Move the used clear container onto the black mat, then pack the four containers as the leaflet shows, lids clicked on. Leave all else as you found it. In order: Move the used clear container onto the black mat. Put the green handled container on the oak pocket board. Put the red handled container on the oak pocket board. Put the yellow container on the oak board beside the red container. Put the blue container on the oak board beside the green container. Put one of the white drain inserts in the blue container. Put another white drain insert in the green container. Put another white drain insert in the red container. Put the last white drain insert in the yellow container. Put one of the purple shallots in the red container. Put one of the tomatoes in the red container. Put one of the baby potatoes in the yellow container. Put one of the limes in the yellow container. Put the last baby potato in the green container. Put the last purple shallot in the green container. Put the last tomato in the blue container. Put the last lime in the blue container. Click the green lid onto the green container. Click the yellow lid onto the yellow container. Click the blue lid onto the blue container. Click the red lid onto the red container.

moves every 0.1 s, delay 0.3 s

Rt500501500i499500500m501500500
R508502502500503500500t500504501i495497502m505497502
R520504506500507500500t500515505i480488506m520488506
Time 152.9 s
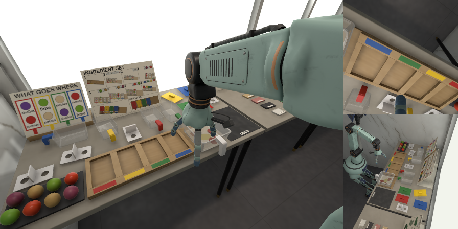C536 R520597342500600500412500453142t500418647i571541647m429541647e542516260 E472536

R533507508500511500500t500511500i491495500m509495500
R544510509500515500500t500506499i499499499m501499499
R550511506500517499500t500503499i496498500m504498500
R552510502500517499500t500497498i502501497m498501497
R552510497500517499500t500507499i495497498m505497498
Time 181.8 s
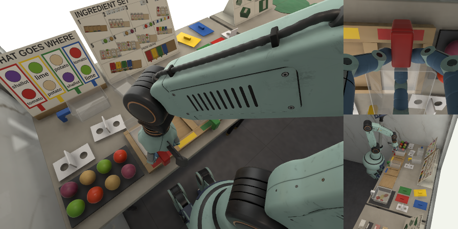C558 R491616290497600500401497484017t500482645i515511646m489507645e561508258 E471557

R500511500t500499500i500501500m499500500
R501506500t500497500i502501500m497501500
Rt500495499i504502499m496502499
Rt500489500i510504500m486508500
Rt500489501i511504500
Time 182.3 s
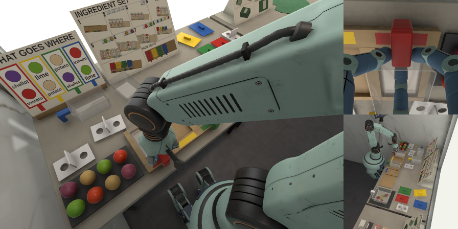C558 R491621290498600502401498486022t500479646i517513647m487508646e557508260 E471557

Rt500494501i506502501m490505501
Rt500499501m496502501
R499498501t500501500i499499500
R498487503
R497475508500499500500i500499500
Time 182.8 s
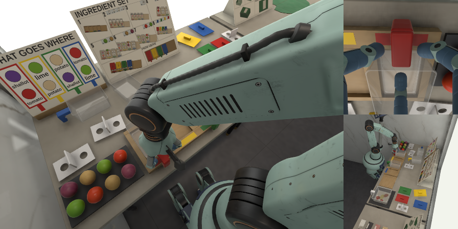C558 R491621290498600502401498486046t500469647i527516647m474515646e557508260 E471557

R493471522500498500500
R488475538500497499500
R484486548499496499500t500499500
R482495553500496499500i501501500m499501500
R481500551500497499500
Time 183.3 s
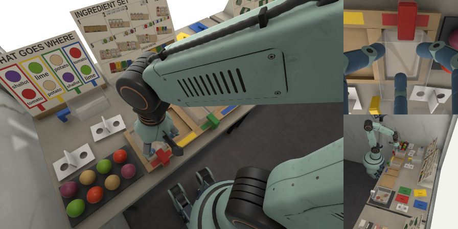C558 R488610300498600501401498483045t500470646i527515647m474515647e555508259 E471557

R479502550500497499500
R478502549501497500500
R477501549501497500500t500499500
R477501550501498500500
R478503547501498500500
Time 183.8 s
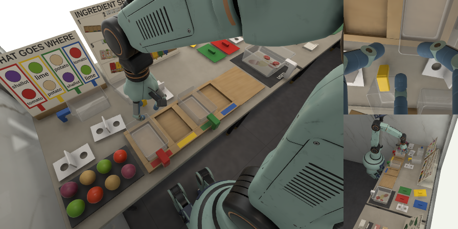C558 R477609328500600499403500476047t500469646i528516647m473516647e536511274 E471557

R482505538501498500500
R487506527
R494505513
R498502503
hold
